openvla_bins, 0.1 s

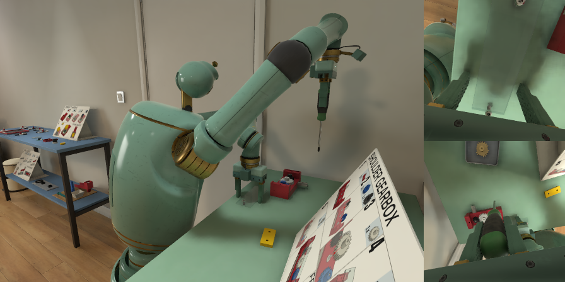R 348 -119 732, 2 98 22, -54 19 -82, 29. L 135 201 851, 1 97 23, 84 11 -54, 75. Base. Camera 399, -2 -98 -22

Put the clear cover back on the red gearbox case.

128 128 128 128 128 128 47 128 128 128 128 128 128 82 128 128 128
